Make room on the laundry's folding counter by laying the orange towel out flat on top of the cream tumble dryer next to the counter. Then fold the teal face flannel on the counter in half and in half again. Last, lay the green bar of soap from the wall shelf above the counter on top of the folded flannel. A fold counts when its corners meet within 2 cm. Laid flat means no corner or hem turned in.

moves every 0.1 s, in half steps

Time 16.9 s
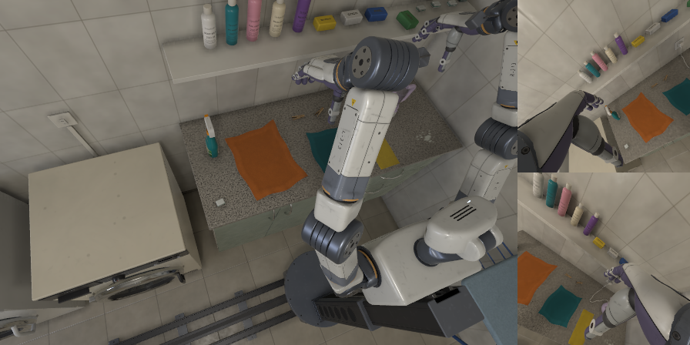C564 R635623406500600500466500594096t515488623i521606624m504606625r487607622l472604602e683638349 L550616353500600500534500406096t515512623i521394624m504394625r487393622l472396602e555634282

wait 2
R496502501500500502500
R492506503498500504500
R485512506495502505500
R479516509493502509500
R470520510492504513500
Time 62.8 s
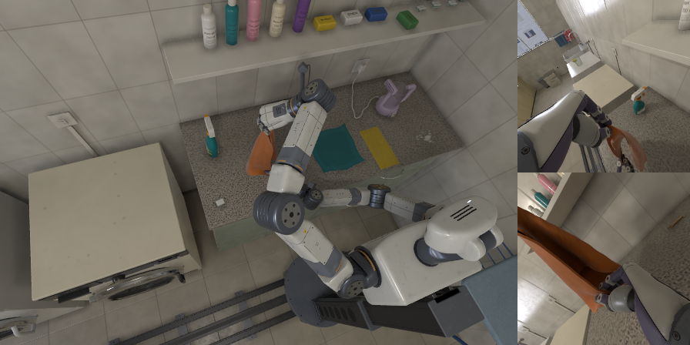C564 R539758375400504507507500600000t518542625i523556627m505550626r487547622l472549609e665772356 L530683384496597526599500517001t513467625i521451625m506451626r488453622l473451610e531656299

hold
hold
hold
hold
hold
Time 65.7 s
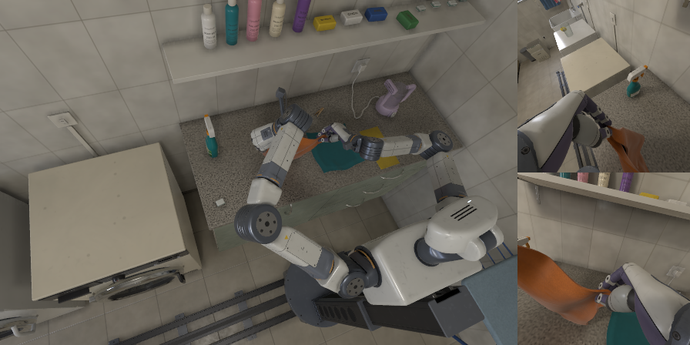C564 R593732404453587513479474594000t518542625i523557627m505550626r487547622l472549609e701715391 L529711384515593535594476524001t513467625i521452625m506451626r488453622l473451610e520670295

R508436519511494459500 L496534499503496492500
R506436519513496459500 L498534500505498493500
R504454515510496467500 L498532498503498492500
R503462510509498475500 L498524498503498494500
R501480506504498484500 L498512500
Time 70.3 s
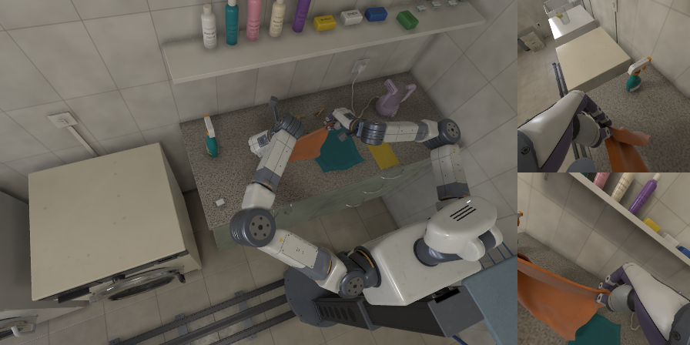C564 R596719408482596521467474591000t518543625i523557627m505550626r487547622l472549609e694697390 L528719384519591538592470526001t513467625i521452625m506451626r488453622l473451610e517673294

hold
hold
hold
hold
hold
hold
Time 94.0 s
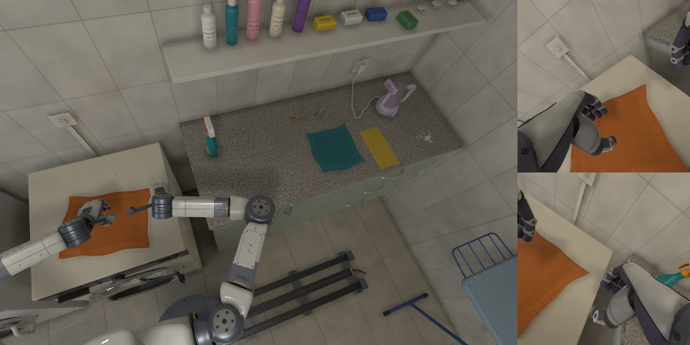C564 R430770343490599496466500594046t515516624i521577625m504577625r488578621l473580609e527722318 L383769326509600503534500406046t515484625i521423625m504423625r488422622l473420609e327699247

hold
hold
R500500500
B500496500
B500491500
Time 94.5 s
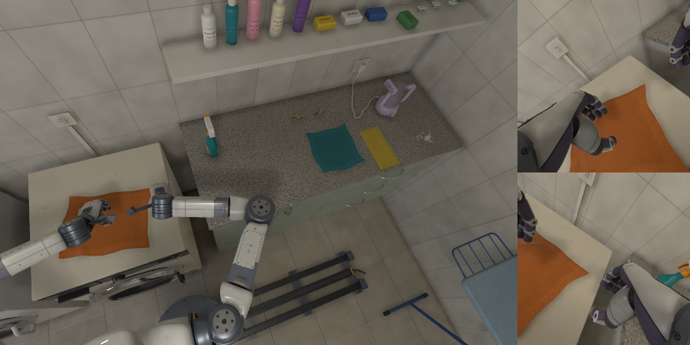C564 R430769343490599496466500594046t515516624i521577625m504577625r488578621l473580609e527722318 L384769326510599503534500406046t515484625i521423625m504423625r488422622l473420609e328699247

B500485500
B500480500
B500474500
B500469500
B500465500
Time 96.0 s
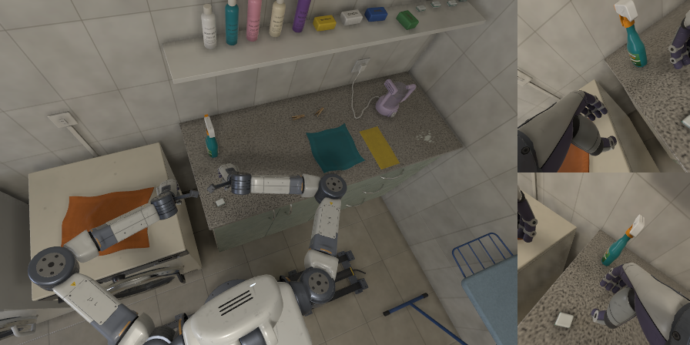C564 R493769366490599496466500594046t515516624i521577625m504577625r488578621l473580609e591722341 L447769349510599503534500406046t515484625i521423625m504423625r488422622l473420609e391699270

B499426500
B499425500
B500423500
B500423500
B500422500
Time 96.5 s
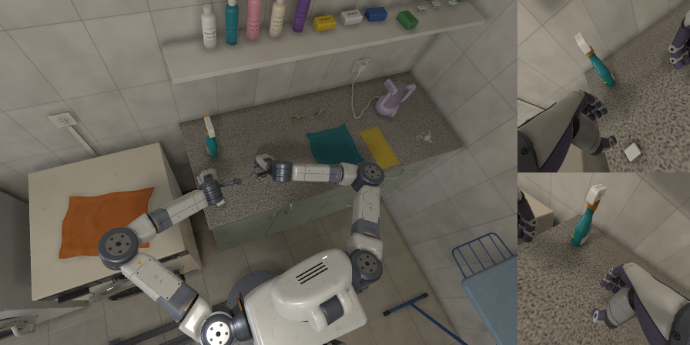C564 R530769379490599496466500594046t515516624i521577625m504577625r488578621l473580609e628722354 L484769362510599503534500406046t515484625i521423625m504423625r488422622l473420609e428699283

B500422500
L498500500 B500421500
B500421500
B500423500
B499424500
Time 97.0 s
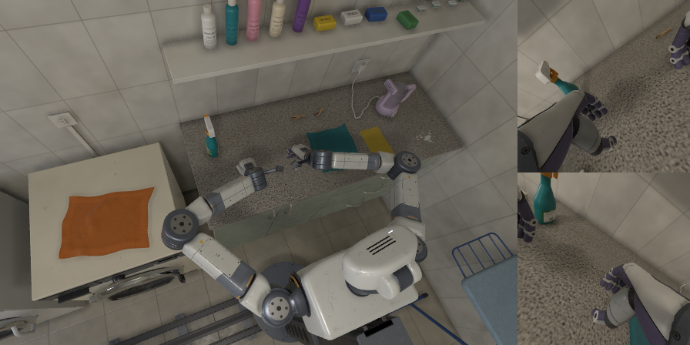C564 R573770394490599496466500594046t515516624i521577625m504577625r488578621l473580609e666722368 L527769378510599503534500406046t515484625i521423625m504423625r488422622l473420609e467699297

B499426499
B500427499
B501428500
B500431500
B499433500
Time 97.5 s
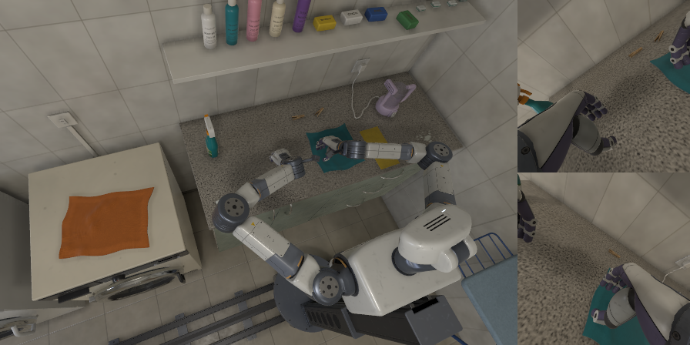C564 R608770407490599496467500594046t515516624i521577625m504577625r488578621l473580609e702722380 L562770390510599503534500406046t515484625i521423625m504423625r488422622l473420609e502699310

B500436500
B501440500
B500443500
B499447500
B500451500
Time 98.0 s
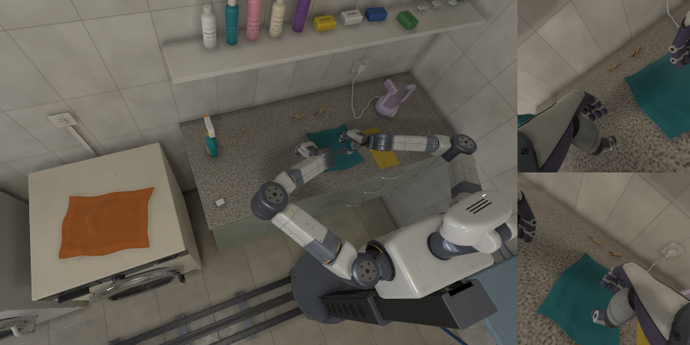C564 R637770417490599496467500594046t515516624i521577625m504577625r488578621l473580609e731722390 L590770400510599503534500406046t515484625i521423625m504423625r488422622l473420609e531699320

B500454500
B500460500
B500464500
B500469500
B500474500
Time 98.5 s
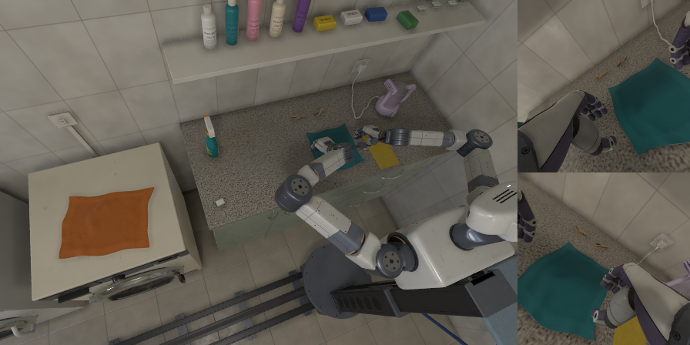C564 R655770424490599496467500594046t515516624i521577625m504577625r488578621l473580609e751722397 L609769407510599503534500406046t515484625i521423625m504423625r488422622l473420609e551699327

B500479500
B500484500
B500488500
B500493500
hold
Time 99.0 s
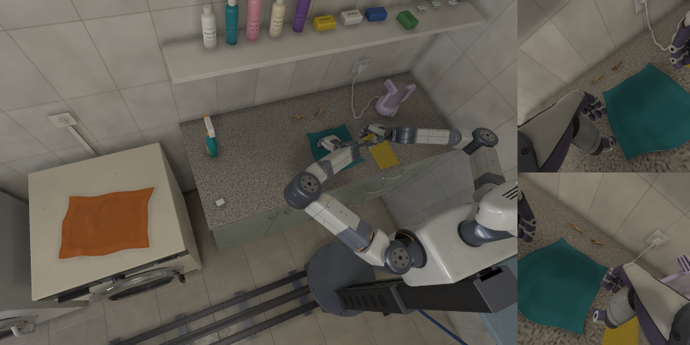C564 R661770426490599496467500594046t515516624i521577625m504577625r488578621l473580609e758722400 L615769409509600503534500406046t515484625i521423625m504423625r488422622l473420609e558699330

hold
hold
R493510523t500498500i500503500m500503500r500503500l500503500 L493510523t500502500i500497500m500498500r500498500l500498500
R485522551498500500500 L487522551498500500500
R478534580t500498500i500502500l500502500 L479534582m500498500l500498500
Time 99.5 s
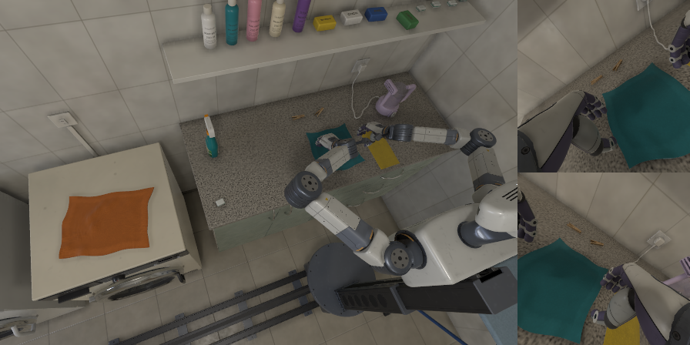C564 R659772431490599496466501594050t515515624i521580625m504580625r488580621l472582609e756723401 L613772415510600502534499406049t515485625i521421625m504421625r487420622l473418609e559700332

R472542593496500499500 L473540597496502498500e534526547
R469544601496502498500 L470544605e542528552
R469544601 L468544605498502498500e549532557
R471544599498502500500 L471544603498500500500e555536555
R474546595498500500500 L473546597498500500500
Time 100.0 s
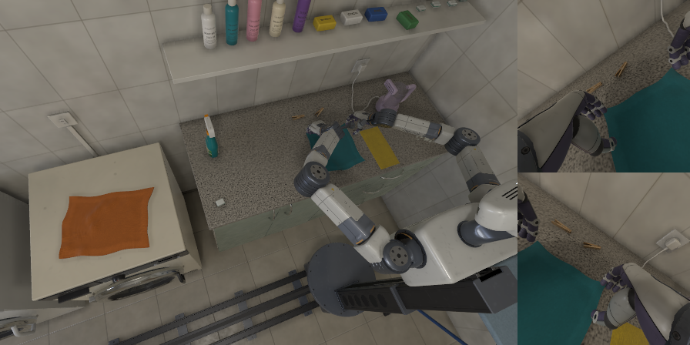C564 R653781452492599493467504594051t515514624i521580625m504580625r488580621l473582609e743726403 L607781436511599499533496406050t515486625i521420625m504420625r487420622l473418609e570707344

R478554578e433520502 L480554578
R483558554 L485558557500500500500
R490560527 L490558529
R497550510 L496550512
R502530502 L500530502
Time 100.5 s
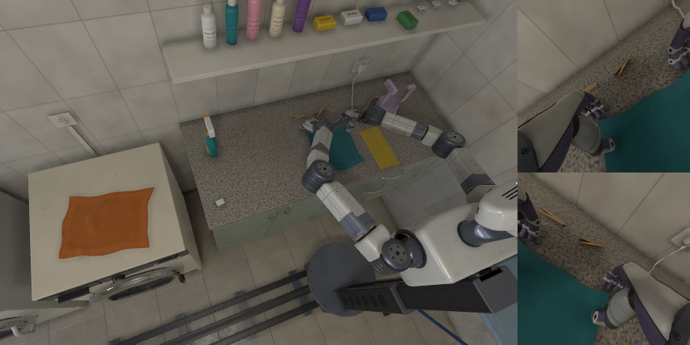C564 R649794464492599492467505594051t515514624i521580625m504580625r488580621l473582609e732732402 L604794449512599498532495406050t515486625i521420625m504420625r487420622l473418609e580718352

R500512500
hold
hold
R500506498t500505500i500495500m500496501r500495500l500496500 L501506496498500498500t500495500i500505500m500504501r500505500l500505500
R502506496496502498500 L501506494
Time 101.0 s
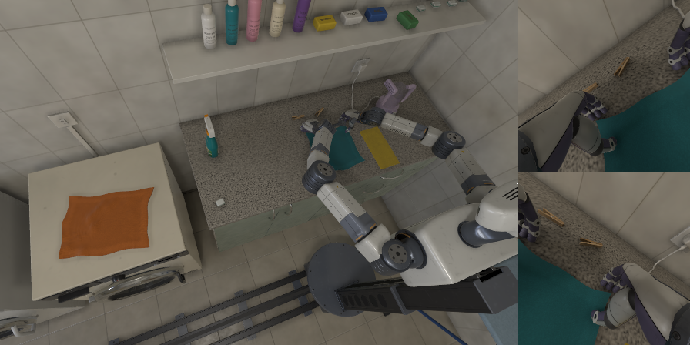C564 R649795464492599493467504594048t515515624i521578625m504579625r488578621l473580609e732732402 L604795449511599500532496405047t515484625i521422625m504421625r487422622l472420609e580718352

R503506494t500505500i500495500l500496500 L503506492t500495500i500505500m500505500r500505500l500505500
R503506492t500505500i500495500m500495500r500495500l500496500 L503506492496500499500t500495500i500505500m500505500r500505500l500505500
R503506492496500499500i500495500m500495500l500496500 L503506492t500495500i500505500m500505500r500505500l500505500
R503506492t500504500i500495500m500495500r500495500l500496500 L503506492496500499500t500496500i500505500m500505500r500505500l500505500
R503506492t500504500i500495500m500495500r500496500l500495500 L503506492t500495500i500505500m500505500r500505500l500505500
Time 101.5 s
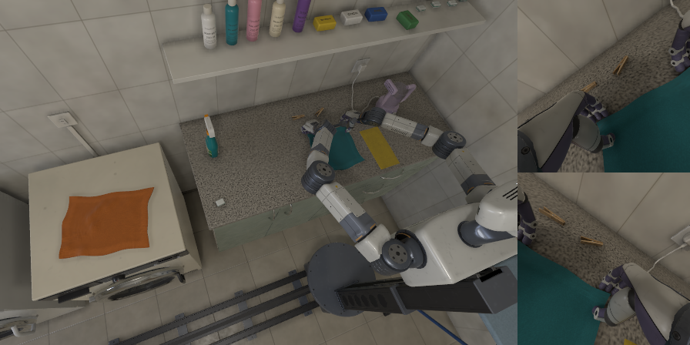C564 R650795463492599491468506594035t515522624i521570625m504573625r488571621l472574609e732732402 L604795447511599498532495405034t515478625i521430625m504428625r488430622l472428609e579718351

R503506490t500504500i500495500m500495500r500496500l500495500 L503504492t500495500i500505500m500504500r500505500l500505500
R503504492t500504500i500495500m500495500r500496500l500495500 L503504492t500495500i500505500m500504501r500505500l500505500
R503504492t500504500i500495500m500496500r500496500l500495500 L503504492t500495500i500505500m500504501r500505500l500505500
R503504492t500504500i500495500m500496500r500496500l500495500 L501504492t500494500i500505500m500504501r500505500l500505500
R503502492t500504500i500495500m500496500r500496500l500495500 L501502492t500494500i500505500m500505500r500505500l500505500
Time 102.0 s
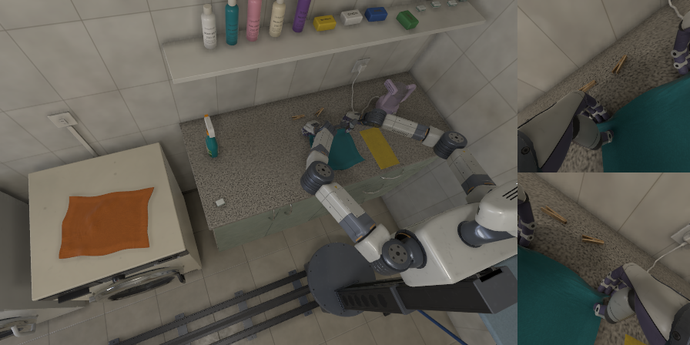C564 R650795461492599491468506594022t515528624i521562626m504567625r488565621l472566609e734732402 L605795446512599498532494405020t515471625i521437626m504434625r488438622l472436609e578718351

R503502492t500504500i500495500m500496500r500496500l500494500 L501502492t500494500i500506500m500505500r500505500l500505500
R503500494t500504500i500494500m500496500r500496500l500495500 L501502492t500494500i500506500m500506500r500505500l500505500
R503500494t500504500i500494500m500496500r500496500l500494500 L501500494t500494500i500506500m500505500r500505500l500505500
R501500494t499504500i500494499m500496500r500496500l500494500 L501500494t500494500i500506500m500505500r500505500l500505500
R501500494t499505500i500493499m500495500r500496500l500494500 L503500494t500493500i500506500m500506500r500505500l501505500
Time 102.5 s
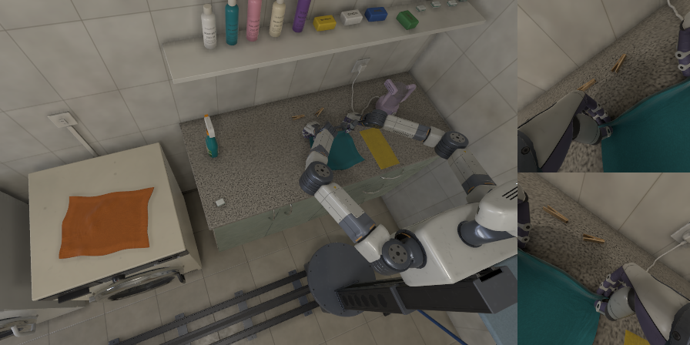C564 R651795459492599491468506594010t515533625i521556626m504561625r488559621l472557609e735732402 L605794444512599498532494406005t515464625i521445626m504442626r487445622l472443609e577717350

R503500494t500505500i500493499m500495500r500496500l500494500 L503500494t500493499i500507499m500506500r500506500l501506500
Rt500505500m500495500r500496500l500494500 Lt500491499i500508498m500506500r500506500l500506500
Rt500506500i500493499m500495500r500496500l500494500 Lt500493499i500505498m500507499r500506500l500505500
Rt500507499m500495500r500496500 Lt500495499m500507499
Rt500503499i499497499m500494500r500495500 Lt500493497i499506498m500504498
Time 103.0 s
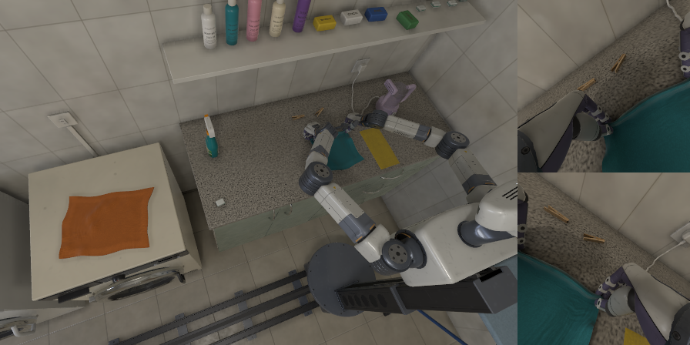C564 R651794459492599491468506594004t516536626i522553626m504555626r488553621l472549610e736732402 L606794443512599498532494406002t515464627i522448626m503448627r487453622l472451609e576717349

Rm500494499r500495500 Lt501480493i499512496m501506497
Rm500493499r500495500 Lt503467487i498517493m501508495
Rt500506499i500496499m500499499r500496500 Lt504459481i497521490m501510494
Rt501518494i499489496m500497498
Rt503530488i498483493m500494496
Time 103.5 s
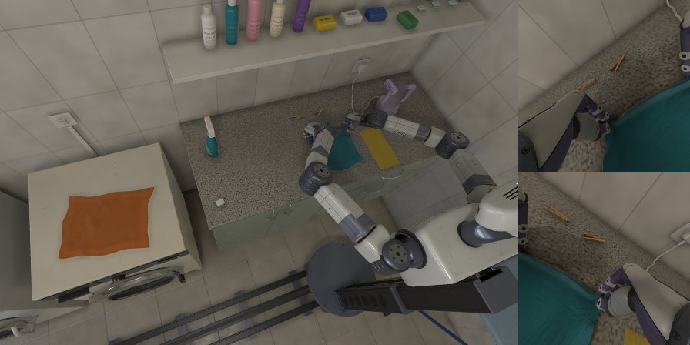C564 R651794459492599491468506594000t515537625i521553626m504551625r488547622l472549610e736732402 L606794443512599497532494406000t516461626i523447626m503449625r487453622l472451609e576717349

Rt504536483i498479491m501491495
Ri499479490
hold
R500502502i500478490m500491495
hold
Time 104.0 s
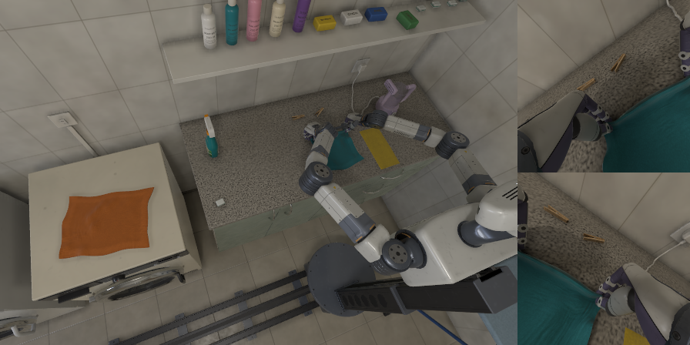C564 R651794459492599491468507594000t515539625i521554627m504550625r488547622l472549610e736732402 L606794443512599497532494406000t516461626i523447626m503449625r487453622l472451609e576717349

hold
R501488492 L503488492
R503468480 L508468481e485472492
R509448465502500500500e536472505 L514448466502500500500e472456480
R514436451506500503500e546468504 L518436452506500501500
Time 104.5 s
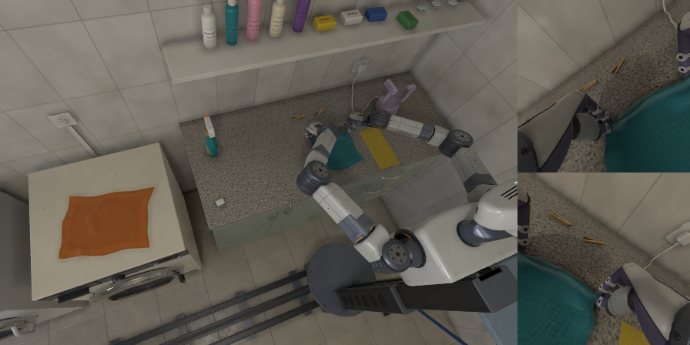C564 R652788455492599491468506595000t515539625i521554627m503550625r488547622l472549610e739730402 L607788439512599498532495406000t516461626i523447627m503449625r487453622l472451609e574712347

R522438438510500503500e557472499 L522438438510500503500
R525448429514500504500e563480494 L525446429514500504500
R528468421514498504500 L527470419514500504500
R529496417513498506500 L527498415514500504500
R528526421511500505500 L526526421512500504500
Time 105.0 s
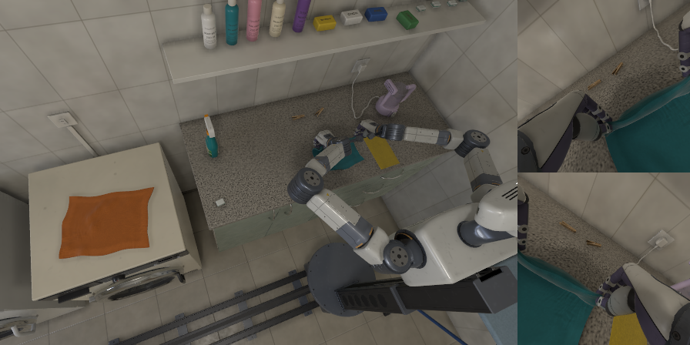C564 R658780437488599502467494594000t515539625i521554627m503550625r488547622l472549609e754727401 L613780422508599510533506406000t516461626i523447627m503449625r487453622l472451609e563706337

R525544431512500504500 L525544431510500503500
R519550450508500503500 L519550448508500503500e487532488
R512548467506500501500 L513548465506500503500
R506534485 L506534483
R503518494 L503518494
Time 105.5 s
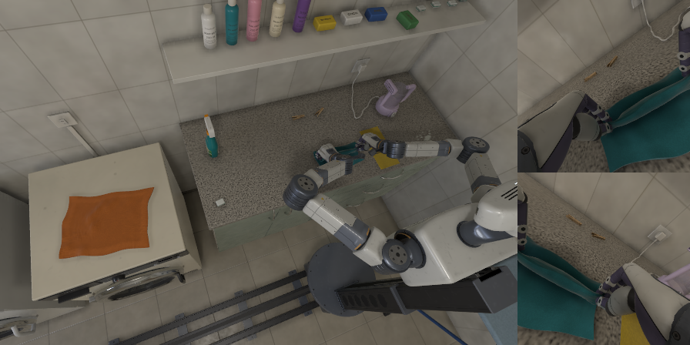C564 R662789428487599508468488594000t515539625i521554627m503550625r488547622l472549609e759734397 L616789412506599515533512406000t516461626i523447627m503449625r487453622l472451609e560713334

Re500496500
R500502500
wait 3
L500500502
hold
hold
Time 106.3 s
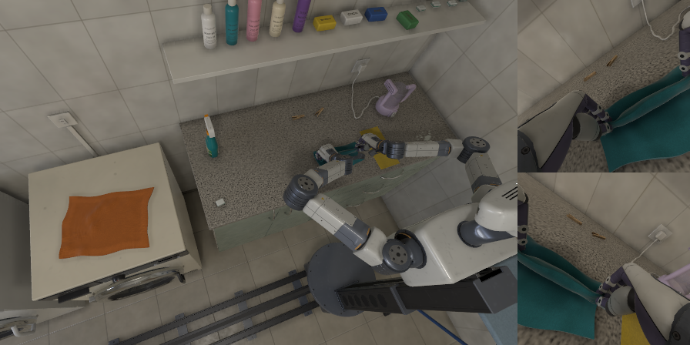C564 R662790428487599508468488594000t515539625i521554627m503550625r488547622l472549609e759733397 L616790412506599515533512406000t516461626i523447627m503449625r487453622l472451609e561713334

hold
Rt503527487i498482493m501496497r499504501l499503500 Lt502469486i497518493m502505497r500496500l499497501
Rt501506496i499500498m501510500r499514502l498514502 Lt500492495i498500499m501491500r499484501l498489501
Rt500483500i500516500m500523501r499525502l499527501 Lt498516499i499483500m500476501r499475501l498477501
Rt501476500i501521499m501521501r500523500l501527499 Lt498524499i497477500m501480500r499474500l500476500
Rt501473501i501520499m501515500r501515499 Lt500527499i498475497m501486499r501483499
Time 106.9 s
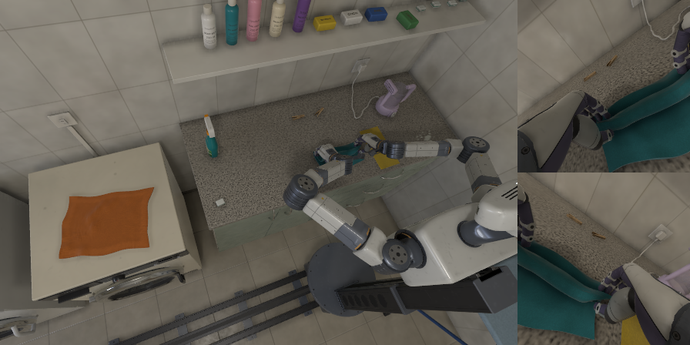C564 R662790428487599508468488594032t515523625i521570626m504570626r487571623l471575610e759734397 L616790413506599515533512406032t515476625i523431627m504428626r486428623l471428611e561713334

Rt500486500i500513499m501510500r501508498 Lt500515500i498486498m501492499r501491499l501491499
Rt500496500i500505500m500506500r501506499l501503500 Lt500504500l501494499
Rt500501500 Li499500500l501496499
Li500501500
hold
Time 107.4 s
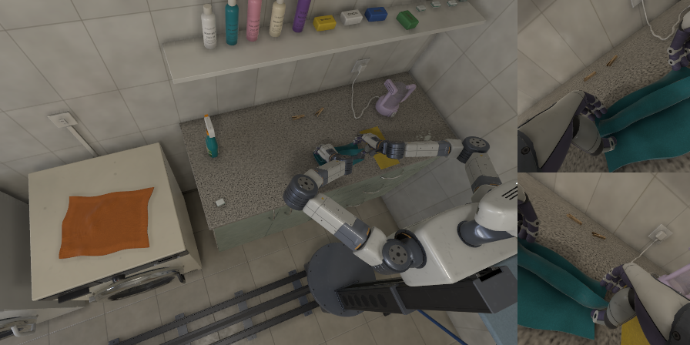C564 R662790428487599508468488594048t515515624i521578626m504578625r488578622l473581610e759734397 L616790412506599515533512406048t515485625i521422625m504422625r487422622l472420609e561713334

hold
hold
hold
hold
hold
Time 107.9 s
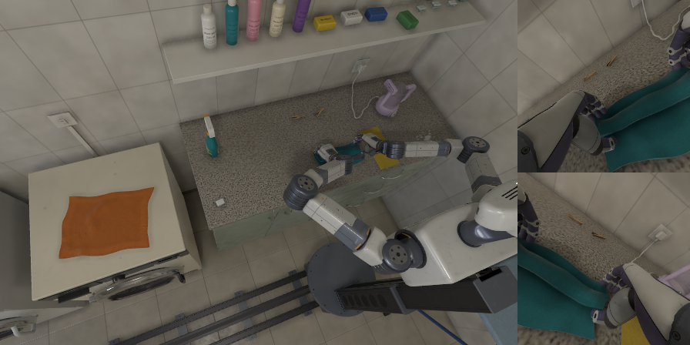C564 R662790428487599508468488594048t515515624i521578626m504578625r488578622l473580610e759734397 L616790412506599515533512406047t515485625i521422625m504422625r487422622l472420609e561713334

hold
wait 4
R503498490496500499500 L503498490498500500500
R509496475492500497500 L509496475492500497500
R516492458488500496500 L516494458488500496500
R519494444488500496500 L519494446488500496500
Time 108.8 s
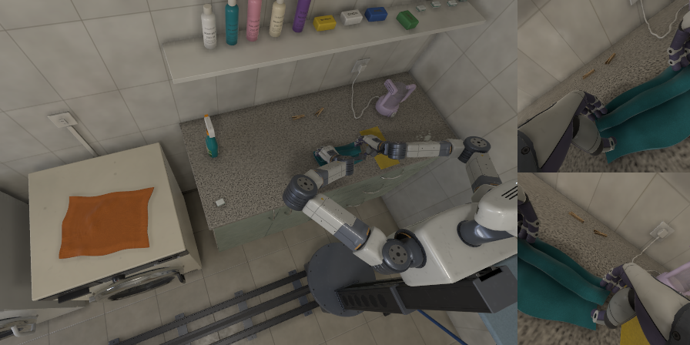C564 R663789424488599504468492594048t515515624i521578626m504578625r488578622l473580610e760733397 L618790408508599511533508406047t515485625i521422625m504422625r487422622l472420609e560712333

R520498438488500496500 L522498440488502496500e489488489
R520504438487500494500e512494498 L522502438485500494500
R520508440485500494500 L520508438483500494500
R522508440485500494500 L520510438485500494500
R519494446488500496500 L519494446490500497500
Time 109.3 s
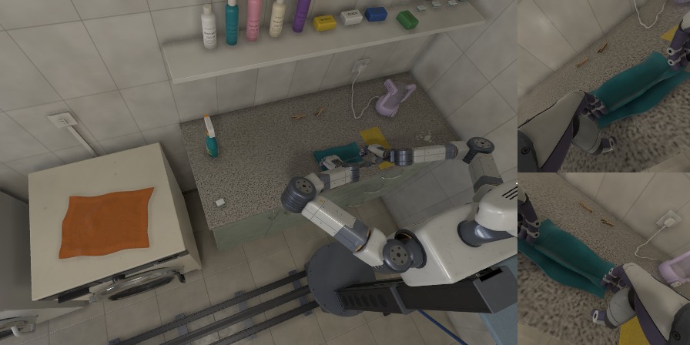C564 R668790411491599495468502595048t515515624i521578626m504578625r488578622l473580610e764733396 L622790395511599501533497406047t515485625i521422625m504422625r487422622l472420609e558711331

R514466457 L516466458496500499500
R504440486502500500500 L506438487502500502500e491462489
R493424519508498503500e499460510 L493424519506500503500e497452492
R487428541508500503500 L487428541508500503500e497456494
R484440544508500503500 L484442544508500503500e502466498
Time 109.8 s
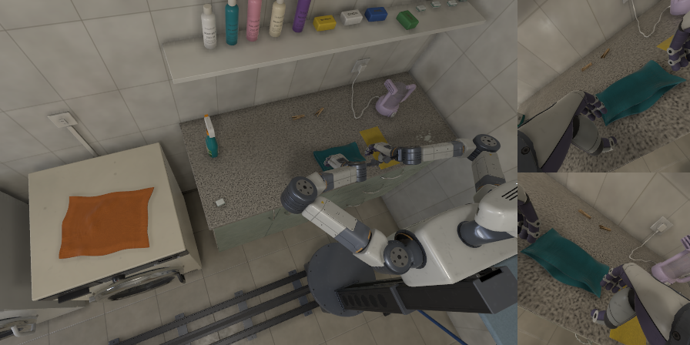C564 R669777408491599495468502595048t515515624i521578626m504578625r488578622l473580610e765727397 L624777392511599501533498406047t515485625i521422625m504422625r487422622l472420609e557704329

R488464529 L488466531
R494482515 L494482515
L499494504
hold
hold
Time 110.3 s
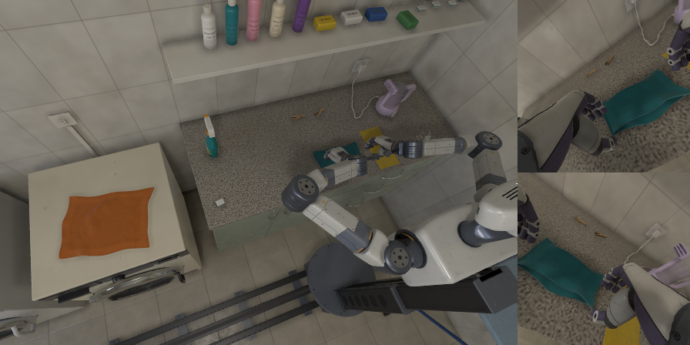C564 R667772412490599497468500595048t515515624i521578626m504578625r488578622l473580610e764724398 L622773396510599503533500406047t515485625i521422625m504422625r487422622l472420609e557701329

hold
hold
R502502500
hold
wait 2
R490502501500490498500t500494500i500506500m500507500r500507500l500507500 L488498496502500500500
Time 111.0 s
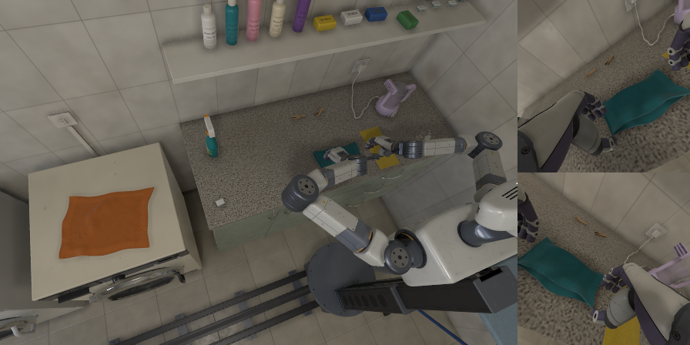C564 R667773412490599497467500595048t515515624i521578626m504578625r488578622l473581610e764724398 L622773396510599503533500406047t515485625i521422625m504422625r487422622l472420609e557701329

R478506499500480498500t500487500i500513500m500514500r500514500l500513498 L475494491
R464508497502468498500l500511498 L462490485
R456510496502462496500 L456488480502500500500
R452512496502458496500 L452488480
R452512496501458496500 L452486480502500500500
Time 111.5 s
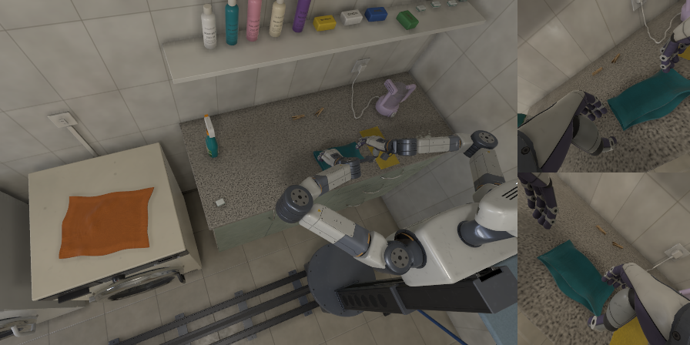C564 R659775411494600496442500582074t515503624i521591626m504591625r488592622l472593608e760725399 L613770392510599505533501406047t515485625i521422625m504422625r487422622l472420609e552701320

R454512496501458496500 L452486482502500500500e479492447
R454512498502460496500 L452486480
R454512498502460498500 L452486480502500500500
R454512498500458498500 L452486480502500502500
R454510496501458496500e464492510 L452488480502498502500
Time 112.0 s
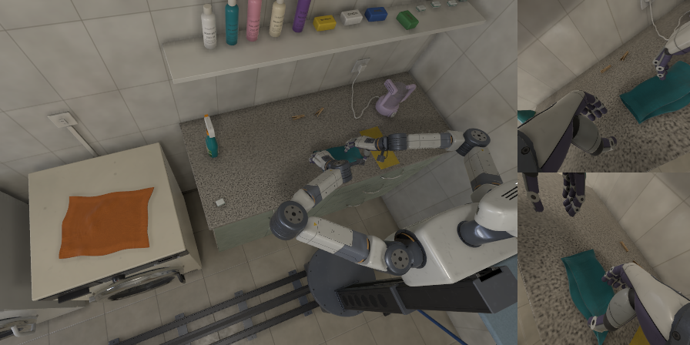C564 R649778411499600495420502560074t515502624i521591626m504591625r488592622l472593608e753725401 L602767388509599506533503406047t515485625i521422625m504422625r487422622l472420609e546700306

R452510496502458496500e458486511 L452488482502498500500
R452510496502458496500e459492509 L452488480502500500500
R454514496502458496500e457500507 L450486479504500501500
R454512496501458496500e453500506 L450486479
R454512496501458496500 L452486480
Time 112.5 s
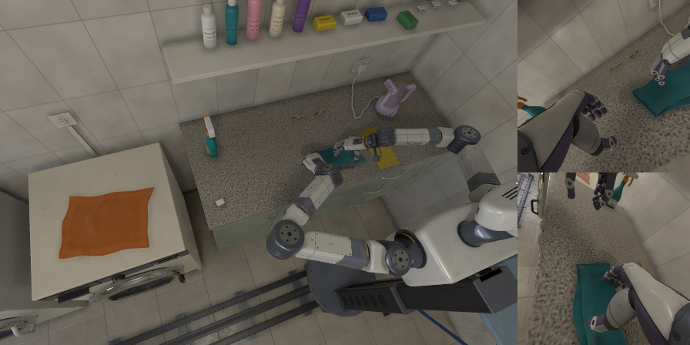C564 R637781410504600497404505526074t515502624i521591626m504591625r488592622l472593608e742723403 L590764383509599509533506406047t515485625i521422625m504422625r487422622l472420609e543701292

R452510498502458498500 L452488480502500502500
R452514498502458496500 L452486482
R454514496502458496500 L452486482
R454512496501458496500 L452486482502498500500
R454512496502458496500 L452488480
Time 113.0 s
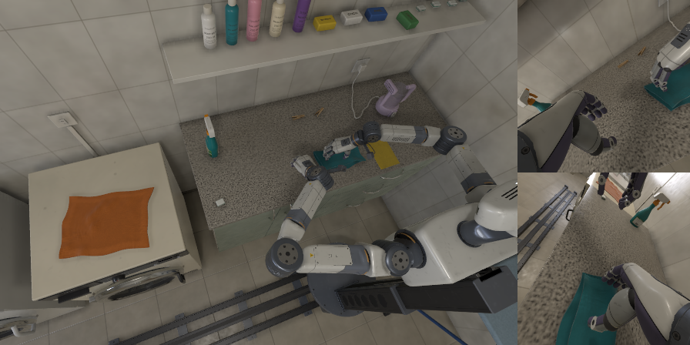C564 R626784409508600500401508492074t515502624i521591626m504591625r488592622l472593608e728725403 L578761379508599510534507406047t515485625i521422625m504422625r487422622l472420609e542704279

R454516496502460496500 L452488480504500501500
R460530495502464496500 L458488483
R468544498500470498500 L466490486
R482554500e465524487 L481494492
R494550501500492500500 L492498497
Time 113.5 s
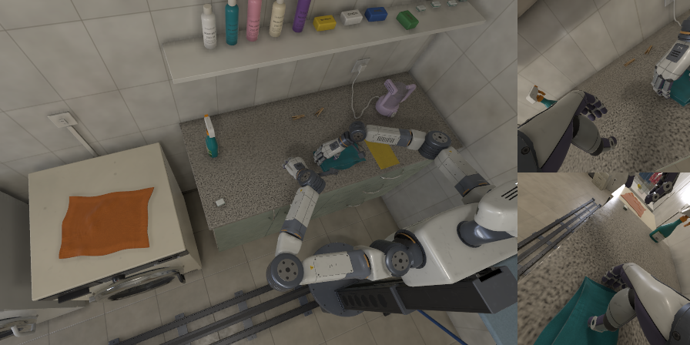C564 R618793408509600503405510469074t515502624i521591626m504592625r488592622l472593608e715731400 L570758375508599512534509406047t515485625i521422625m504422625r487422622l472420609e543707269

R500532500
hold
hold
Ri500501499 L498502502
hold
